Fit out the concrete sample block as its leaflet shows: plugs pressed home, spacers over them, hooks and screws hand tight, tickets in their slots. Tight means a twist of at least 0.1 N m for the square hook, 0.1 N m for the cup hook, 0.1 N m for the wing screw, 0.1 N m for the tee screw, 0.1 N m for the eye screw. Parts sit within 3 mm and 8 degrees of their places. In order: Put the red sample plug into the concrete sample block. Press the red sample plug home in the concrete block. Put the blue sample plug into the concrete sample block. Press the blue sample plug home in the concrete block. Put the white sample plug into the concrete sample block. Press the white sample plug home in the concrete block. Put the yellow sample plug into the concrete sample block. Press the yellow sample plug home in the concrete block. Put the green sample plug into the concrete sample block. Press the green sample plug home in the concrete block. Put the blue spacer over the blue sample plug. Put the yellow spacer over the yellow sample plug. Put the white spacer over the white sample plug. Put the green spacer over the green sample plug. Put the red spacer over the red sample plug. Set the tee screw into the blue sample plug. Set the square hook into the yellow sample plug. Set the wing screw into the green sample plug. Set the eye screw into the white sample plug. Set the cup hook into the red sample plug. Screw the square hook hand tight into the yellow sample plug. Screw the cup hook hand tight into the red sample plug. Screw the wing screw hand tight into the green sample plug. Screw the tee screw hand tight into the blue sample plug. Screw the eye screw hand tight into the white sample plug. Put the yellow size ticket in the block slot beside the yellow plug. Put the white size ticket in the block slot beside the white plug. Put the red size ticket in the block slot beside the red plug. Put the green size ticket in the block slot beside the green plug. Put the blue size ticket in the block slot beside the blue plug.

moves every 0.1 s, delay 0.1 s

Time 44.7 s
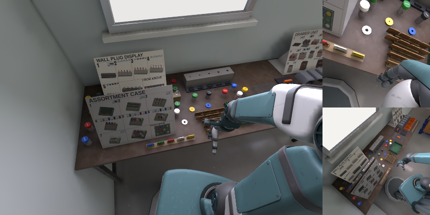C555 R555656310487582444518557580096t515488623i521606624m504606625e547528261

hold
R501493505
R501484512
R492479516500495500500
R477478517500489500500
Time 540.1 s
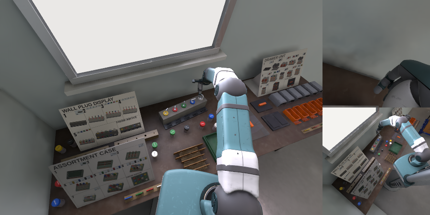C555 R567696425496597474514526596034t515513625i515580626m506543574e558595334

R506500507500501500500t500501499
R508500506t499503499
R509500504500501500500
R507500502500501500500t498503500
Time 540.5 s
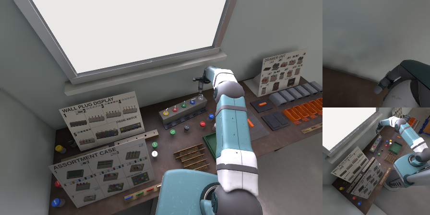C555 R570697427496597474515526595034t516512624i515580626m506543574e559599335

R504500501t499501500
R502500500
R498502500
R494504499
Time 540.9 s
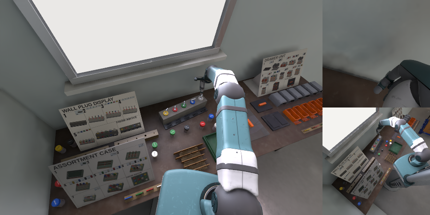C555 R571697428496597474516526595033t516514624i515580626m506543574e559600335

R492506496500499500500
R492506494t500499500
R495507495
R499507497
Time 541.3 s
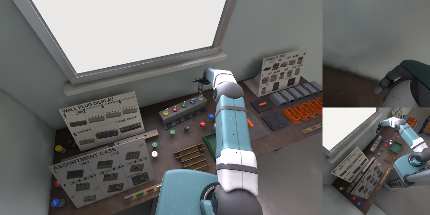C555 R568699426496597474515526595033t515514624i515580626m506543574e558599335

R500506499
R500505500
R500507499
R500508499
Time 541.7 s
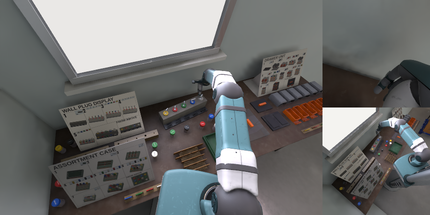C555 R568701426496597474515526595035t516512624i515580626m506543574e558600335

hold
Rt499502501
R499502499t499502501
R499497499t499503501
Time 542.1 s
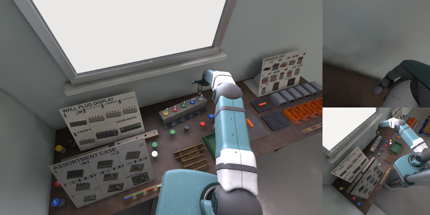C555 R568701426496596473515527595035t515512624i515580626m506543574e558600335

R499489500
R499479500502499499500t500501500
R499473500502497499500t500499500
R499473498503494497500
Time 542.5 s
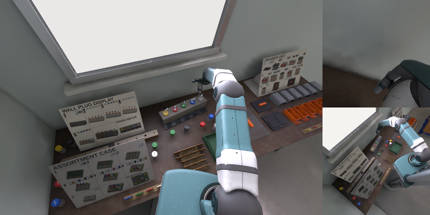C555 R567695426497597475514525596032t515515625i515580626m506543574e557593334

R500480491506489494500
R501488484510484491500
R502493482511481488500
R502494482511481487500
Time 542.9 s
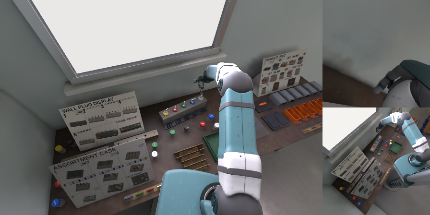C555 R568688421511599487497513599033t515514625i515580626m506543574e556578329

R502496482510483487500
R502497483509485487500
R502498487507488490500
R501499491505492493500
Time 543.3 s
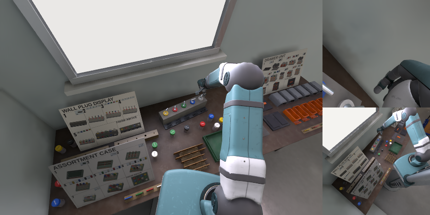C555 R570686415531595507474502596033t515514625i515580626m506543574e556569324

R501500495503496496500
hold
hold
hold
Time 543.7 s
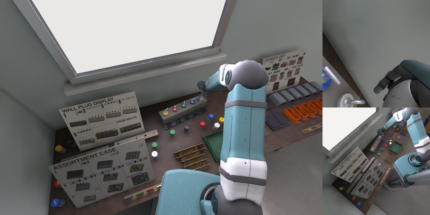C555 R570685413536593512469499595033t515514625i515580626m506543574e556568324

R499505504t500512500i500488500
R498511507499500501500
R498513506t500512499i500487499
R499511502500500500500
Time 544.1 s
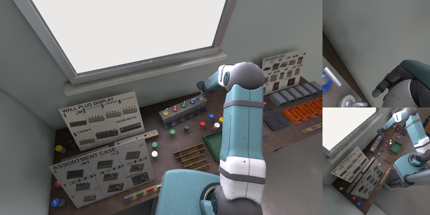C555 R570689415535593511469500595016t515525625i515568626m507543574e556572326

R500507499t500500499i500499500
Rt501501500i501499500m500500499
Rt500502500i500499500m499500500
Rt500501500i500498500m500500499
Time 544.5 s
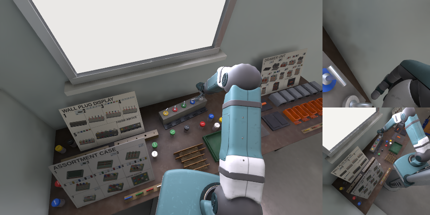C555 R570691415535593511469500595012t515527624i516565625m506543574e556573326

Rt500504500i500496500m500500501
Rt500504500i500496500
Rt500504500i500495500
Rt500504500i500496500
